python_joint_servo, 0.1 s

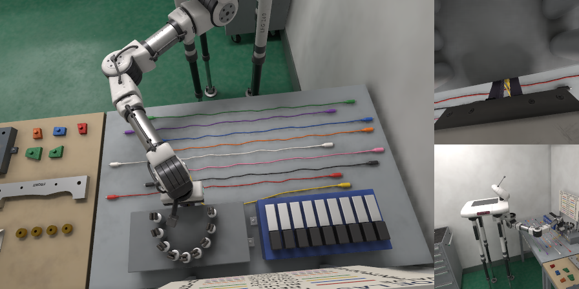R joints 50 87 -87 90 82 -86 29, 829 -42 50, 14 2 -99, 18 -98 0, 13. Torso joints 593. Base. Camera 945 106 824, -38 -10 -92, -10 99 -6
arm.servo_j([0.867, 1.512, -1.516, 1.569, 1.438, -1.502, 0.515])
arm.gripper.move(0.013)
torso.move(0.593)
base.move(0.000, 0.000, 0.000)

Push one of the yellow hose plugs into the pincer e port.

arm.servo_j([0.869, 1.512, -1.517, 1.572, 1.439, -1.504, 0.516])
arm.gripper.move(0.000)
